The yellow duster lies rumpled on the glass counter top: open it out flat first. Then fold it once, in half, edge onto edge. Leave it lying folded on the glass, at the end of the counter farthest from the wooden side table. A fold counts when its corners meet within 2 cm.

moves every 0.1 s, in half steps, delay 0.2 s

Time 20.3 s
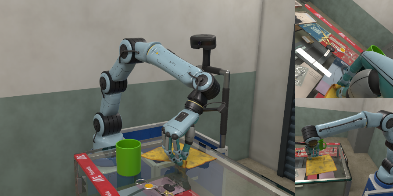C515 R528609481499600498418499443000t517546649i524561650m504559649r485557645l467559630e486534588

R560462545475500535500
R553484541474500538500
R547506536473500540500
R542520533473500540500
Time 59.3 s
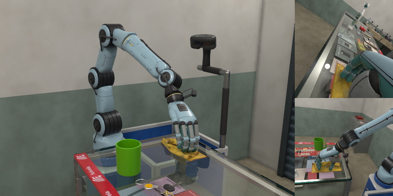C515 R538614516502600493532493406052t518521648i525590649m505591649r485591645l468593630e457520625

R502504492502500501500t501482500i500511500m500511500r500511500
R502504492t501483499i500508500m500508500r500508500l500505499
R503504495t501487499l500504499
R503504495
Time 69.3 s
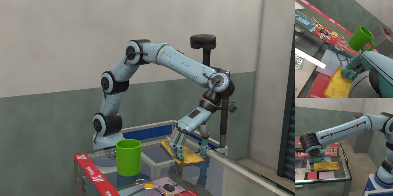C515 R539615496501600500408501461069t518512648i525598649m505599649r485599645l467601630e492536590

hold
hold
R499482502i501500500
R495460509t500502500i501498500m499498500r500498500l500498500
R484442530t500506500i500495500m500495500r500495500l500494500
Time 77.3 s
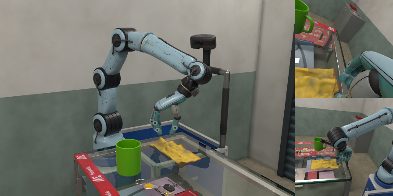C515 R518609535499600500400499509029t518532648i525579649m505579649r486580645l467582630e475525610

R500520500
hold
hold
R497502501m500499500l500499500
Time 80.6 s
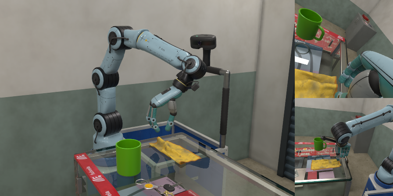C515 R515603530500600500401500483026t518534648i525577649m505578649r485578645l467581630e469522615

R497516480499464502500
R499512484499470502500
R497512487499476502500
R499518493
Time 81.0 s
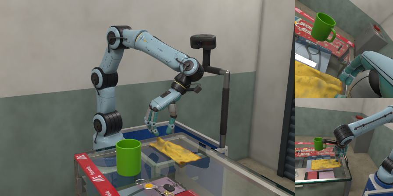C515 R514605527499600500407499463032t518531648i525581649m505581649r485581645l467584630e467522617

R499524497t500502500i500498500m500498500r500498500l500498500
R502530501t500504499
R503530504t500501500
R505526503r500497500l500497500
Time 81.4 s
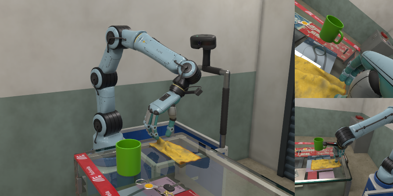C515 R514609526498600500410498456030t518532648i525580649m505580649r485580645l467583630e467522617

R505518503t500503499i500498499m500499499r500495500l500495500
R507514504t500500501i500498500m500498500r500499500l500498500
R507510504t500503500i500496500m500495500r500497500l501496500
R507508504t500502501r500496500l501496500
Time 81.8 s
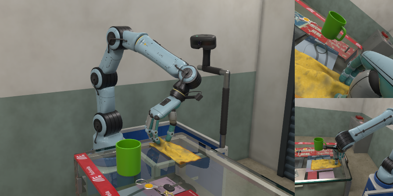C515 R515613526498600499410498456026t518534647i525578649m505578649r485576645l467579630e468523617

R505506503t500505500i500495500m500495500
R504506502t500504500i500496500m500496500
R502506501i500499500m500499500r500497500l500497500
Rt500508498i500496499m500498499r500495500l500495500
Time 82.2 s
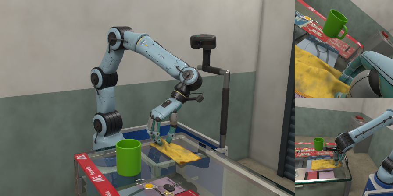C515 R516614527498600499410498456020t518536648i525574649m505574649r485573645l468575630e469523616

Rt501513496i500493498m500496499r500495500
Rt501513496m500496499
Rl500498500
Rt500502500r500499500
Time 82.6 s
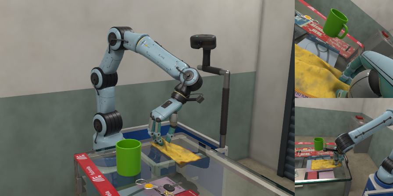C515 R516615527498600500410498456003t519547646i525567648m505569648r485567645l468570630e469523616

Rt500499501i500499500r500498500l500498500
Rt500498501
Rt500497501i500500501
R498500499t499493501i500505501m500504501r500505500l499505500
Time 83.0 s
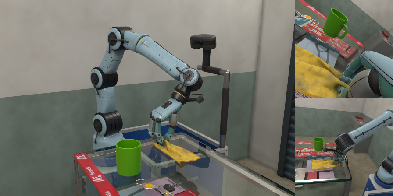C515 R516615527498600500410498456001t519549646i525566648m505568648r485565645l467568630e469523616

R495500497t499484502i500513501m500512501r500510500l500509500
R493500496t499480502i500518501m500516501r500515500l500518500
R491500495t500483501i500515500m500514500r501510500l501513500
R493502496t500487500i500508500m500508500r500511500l501511500
R493502496t500491500r500508500l500506500
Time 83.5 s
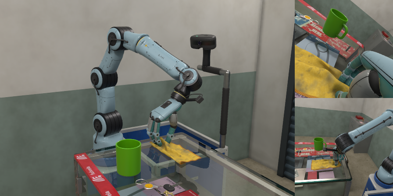C515 R516615527498600499410498456025t518535648i525578649m505578649r485574645l467577630e469523616

R493502496
R493502496t500496500
R493502496
R493502496t501500500r500499500
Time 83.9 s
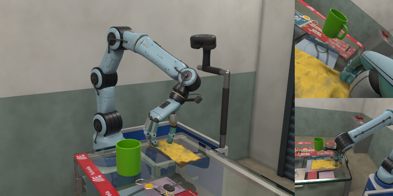C515 R514615526498600500410498456046t517523648i525586649m505586649r485586645l467589630e468523616

R493502496t501507500i500498500m500499500r500496500l500497500
R492500498t501513499i500495499m500498500r500495500l500494500
R492500498500500500500t501518497i500492498m500496499
R492502498t501512498i500494499r500497500l500496500
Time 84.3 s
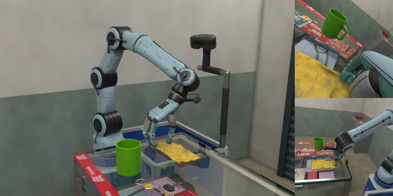C515 R513615525498600500410498456043t518524648i525585649m505585649r485584645l467588630e468523616

R493500496t500503500r500497500l500497500
R493500496t500497502i500500501m500499501r500496500l500497500
Rt499495502i500501501m500499501l500497499
Rr500497500l500497499
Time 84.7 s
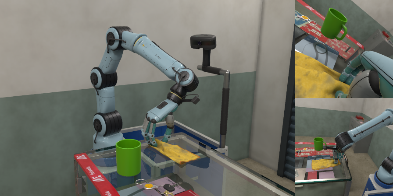C515 R512615525499600500410499456025t519538646i525578648m505582648r485580645l467582630e467523617

Rm500498500r500497500l500497500
Ri500499500r500497500
Rl500498500
Rt500498500
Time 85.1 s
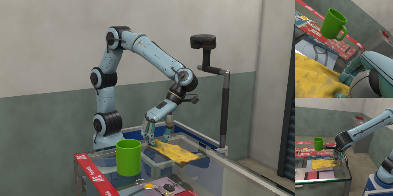C515 R511615524499600500410499456028t518534647i525579649m505580649r485576645l467578630e467523617

R500492500i500501500r500501500l500501500
R500474500t500496501i500503501m500502501r500505500l500505500
R499458506501502498500t500494501i500506501m500504501r500509500l500509500
R496448516501508498500m500505500r500509500l500509500
R492448525501512498500
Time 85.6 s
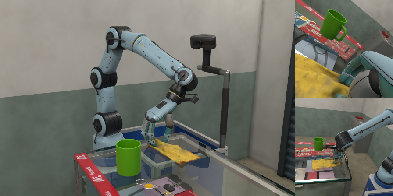C515 R511614524498600500410498456030t518532647i525579649m505580649r485576645l467578630e467522617

R491450531501516498500
R491462527501514498500r500501500
R495478518
R498490508500504500500
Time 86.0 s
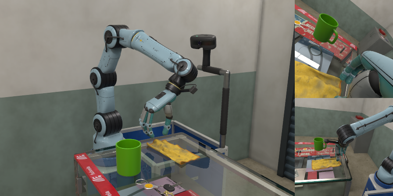C515 R510605528500600500408500461039t518527648i525584650m505585649r485585645l467587630e464521620

hold
hold
hold
R500502500502494501500t500503500i500496500m500499501r500498500l500498500
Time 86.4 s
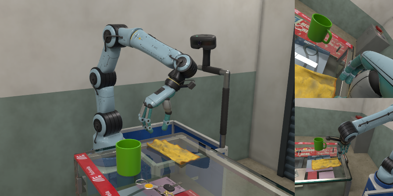C515 R510602530500600500406500465040t518527648i525584650m505585649r485585645l467587630e463520621

R500502500503486504500t500505500i500495500m500496501r500495500l500495500
R500504500503474506500m500495500r500495500
R502504501505466507500t500503499i500497499m500499499
R502506501504462509500t500501500i500500499m500498500
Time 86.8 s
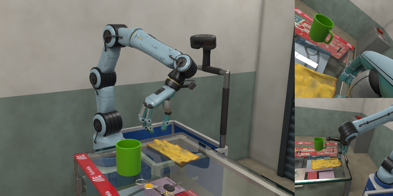C515 R509602530499600501408499460033t518530648i525580650m505583650r485582645l467584630e463520621

R502506501506460510500
R502506501506458510500i500501500m500498500
R500506500506456510500
R500506500506456510500
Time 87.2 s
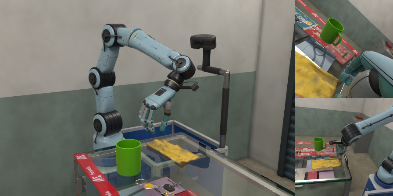C515 R510603530492600504421496438030t518532648i525579649m505580650r485580645l467582630e461520624

R502506501505456507500
R502506501505460507500
R502508501505462507500
R502520501503472506500
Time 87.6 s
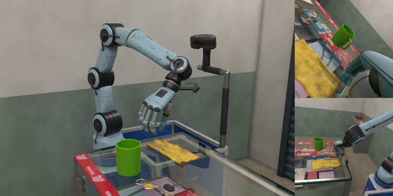C515 R509604530486599505440495420030t518532648i525579649m505579649r485580645l467582630e458519627

R499534502
R499542502
R500542500500498500500
R500536500
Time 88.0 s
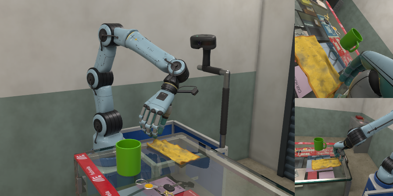C515 R509609530482598505450495414030t518532648i525579649m505579649r485580645l467582630e457519628

R500530500
hold
R500510500
hold
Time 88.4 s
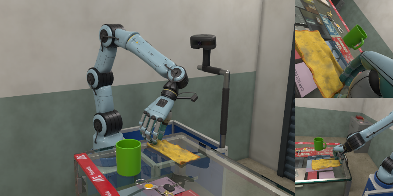C515 R509614530482598505450495413030t518532648i525579649m505579649r485580645l467582630e458520627

hold
R498502499500502500500t500496500i500503500m500504500r500504500l500504500
R496502495500504500500t501491500i500507500m500507500r500507500l500507500
R494502495500506500500t501486500i500510500m500510500r500510500l500510500
R494502495500508500500t501482499i500511500m500511500r500511500l500510500
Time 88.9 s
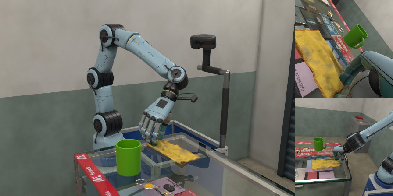C515 R509615530483598505450495414035t517530648i525582649m505583649r485583645l467586630e458520627

R496502495499508502500t501484499l500508500
R496502495499508502500t501488499
R494500495499508502500t501493500
R494500495500508500500t501497501
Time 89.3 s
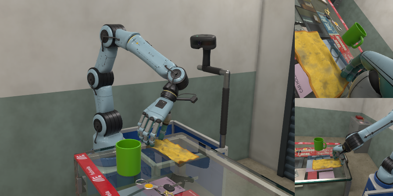C515 R508615529483598506446495416063t518512647i525593649m505593649r485594645l467597630e459520626

R494502495500508500500t500505501i500498500m500499500r500497500l500497500
R496502495500508500500t500515501i500495500m500497500r500494500l500494500
R493502496499508502500t501521499i500493499m500496499
R493502496499506502500t502519498i500493499m500496499r500496500l500496500
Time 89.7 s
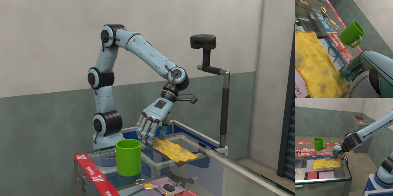C515 R507615528483598507442496419061t517514648i525591649m505593649r485592645l467594630e460521624

Rt501510499i500495500m500495500r500495500l500495500
Rt500502500m500496500r500494500l500494500
Rt500498501m500496500r500494500l501494500
Rt500497501i500498500m500497500r500495500l501495500
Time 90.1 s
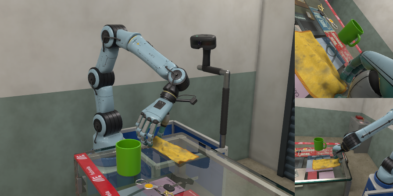C515 R506615528483598507440495420037t518531647i525584649m505587649r485585645l467587630e460521624

Rr500496500l500496500
Rm500498500r500497500l500497500
Rr500498500l500498500
Rl500498500
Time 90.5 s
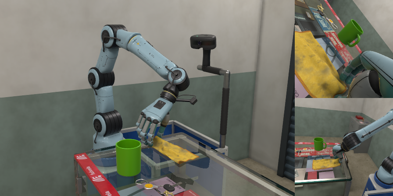C515 R506615528483598507440495420036t518529647i525582649m505583648r485579645l467581630e460521624

Rt500497501r500499500
R500488504
R503472508r500499500
R501450512t500499500m500499501
R499432511l500499500
R497426510t500498500i500504501m500503501r500509500l500509500
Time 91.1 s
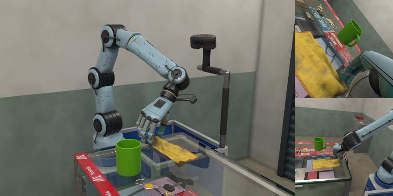C515 R506613528483598507440495420038t518527648i525582649m505583648r485578645l467580630e460520624

R498430508t500495500i500507501m500507500r500510500l500512500
R499452506t500492500i500510500m500510499r500510500l501514500
R498474504500502500500t500493500i500508500m500508500r500510500l500509500
Rt500495500m500505500l500505500
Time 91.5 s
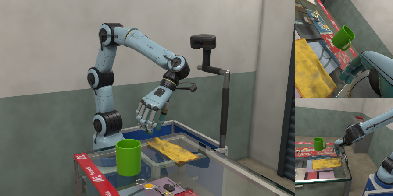C515 R506600530483598506440495420046t518524648i525587649m505587649r485586645l467589630e456519628

hold
hold
hold
R503514504501498498500t500505500i500497500m500497500r500497500l500499500
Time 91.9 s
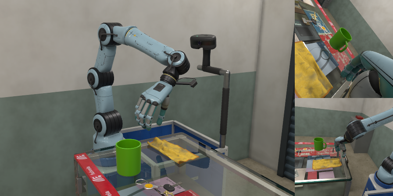C515 R506598530483598506439495421058t518518648i525594649m505594649r485594645l467596630e456518629

R506528505501496498500t500508500i500493500m500493500r500493500l500495500
R508540506503494499500t500511500i500490500m500490500r500490500l500492500
R508542506503494499500t500511500i500489500m500489500r500489500l500490500
R505544507t500509500i500494500m500495500r500495500l500489500
R503544506501498498500t500503500i500494500m500495500r500495500l500496500
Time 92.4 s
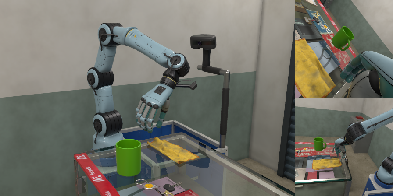C515 R507603531483598507441496419041t518527648i525585649m505586649r485586645l467590630e457519628

R503542504501498498500t500499500i500498500m500499500r500496500l500496500
R502540501t500503499i500496499m500497499
R502534501t500501500i500499500m500498500r500499500
R500528500t500503500i500498500m500499500
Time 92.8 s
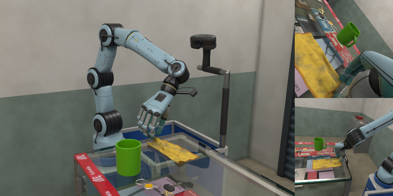C515 R508609532484598508442497418030t518532648i525579649m505580649r485580645l467583630e457520627

R500516500t501507498i500495499m500498499
R500508500t500500501i501500500m500499500
Rt500498500i500501500
Rt499496501i500503501
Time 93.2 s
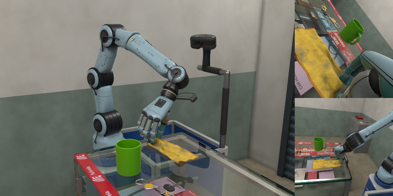C515 R508615532484598508443497418024t518536648i525576649m505578649r485579645l467581630e458520626

Ri500503501
hold
R500502500501500498500i500503500
R500502500504500497500
R498502499506502497500t500498500i500505500m500502500r500502500l500502500
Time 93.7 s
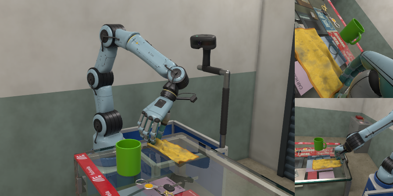C515 R508615532484598508443497418026t518534648i525577649m505578649r485579645l467581630e458520626

R496502498504506497500
R495502497503510499500t500496500i500507501m500504500r500503500l500503500
R495502497501510498500
R496502495500510500500t500497500i501507501m500503500r500503500l500503500
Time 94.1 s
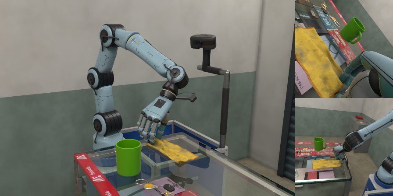C515 R508615532486599510441500419030t518532648i525580649m505579649r485580645l467583630e458520626

R493504496502510501500t500498500m500502500
R495504497502508501500r500502500
hold
Ri500502500l501501500
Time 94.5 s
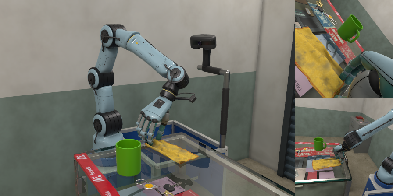C515 R507614531487598511436500423038t517529648i525585649m505583649r485584645l467586630e459520625

hold
Ri500501500
hold
Ri500500501
R500502500504500497500
R498500499507500495500t500502500m500498500r500498500l500499500
R496502498507496495500t501500500i500498500m499500500l500498500
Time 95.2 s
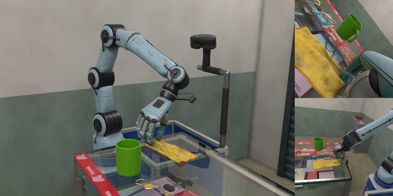C515 R507614531487598511436500424038t517528648i525585649m505583649r485584645l468586630e460520624

R493502496505492496500t501505499i500495499m500499500r500494500l500494500
R493502496504488497500t500501500i500496499m500499500r500498500l500500499
R494504499501486498500m500499500r500497500l500498500
R497504501496490503500t500505499i500497499m500498499r500497500l500497500
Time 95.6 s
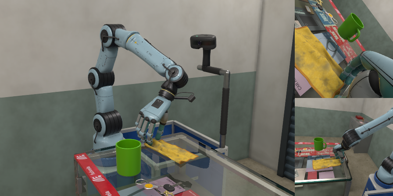C515 R506614531489598514438504422034t518531648i525582649m505582649r485580645l468583630e458520625

R499504502492494507500t501512497i500494499m500497499l500495500
R502504501492498507500t500501500i500499500m500498500r500501500l500499500
Rt500500501r500499500l500499500
Rt500504500i500499500m500498500r500498500l500498500
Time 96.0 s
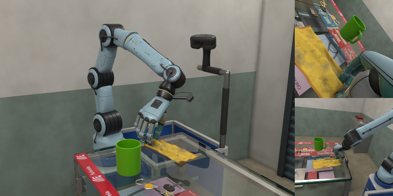C515 R505615530486598511442501418022t519538646i525577648m505580648r485577645l467580630e458520626

Rt501512497i500496499m500497499
Rt501509498i500496500r500497500l500497500
Rt500502500i500499500m500498500
Rt499496502i500501501r500498500l500498500
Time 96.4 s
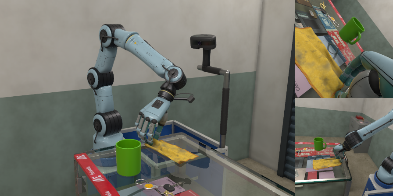C515 R505615530485598509442499418015t519544645i525575648m505577648r485575645l467578630e458520626

R498500499500502500500t499495502i500502501m500500501
R496500495500510500500t499494501i500502501r500501500l500501500
R492502494500516500500t500493501i500504501m500502501r500504500l500504500
R490502493500516500500t500491501i500506501m500504500r500507500l500507500
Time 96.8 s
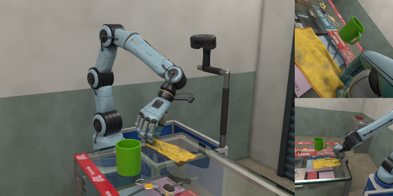C515 R505615530485598509442499419017t518541647i525574648m505576649r485573645l467576630e458520626

R492502494t500495501i500504501m500502500r500504500l500504500
R494502495500508500500t500494500i500507501m500504500r500505500l500505500
Rt500496500i500507501m500503500r500504500l500504500
R496502498i500507501
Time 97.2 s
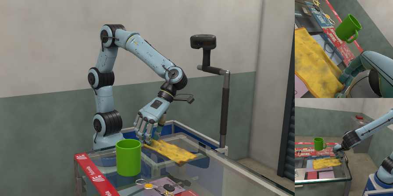C515 R504615529486598510436499423028t518533648i525578649m505579649r485579645l467582630e459520625

Ri500505500
Ri501504500
hold
hold
